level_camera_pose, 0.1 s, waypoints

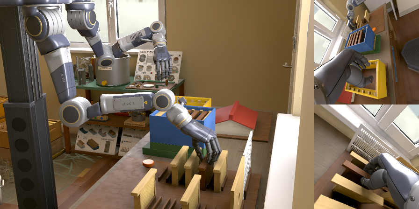R 150 508 1097, 12 99 0, 93 -11 -34, 15, tips 15 32 125, 21 62 126, 3 63 125, -13 62 122, -28 58 110. L 2 363 1704, 0 100 -1, -14 1 99, 29, tips 15 -25 124, 21 -69 126, 4 -69 126, -12 -69 121, -28 -71 109. Base. Camera 605, -1 28 96, 100 2 0
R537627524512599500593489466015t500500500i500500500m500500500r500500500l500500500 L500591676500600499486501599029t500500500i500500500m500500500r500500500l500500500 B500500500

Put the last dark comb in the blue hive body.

R538617524512599500593489466001t501516495i500491497m501497499r500499500
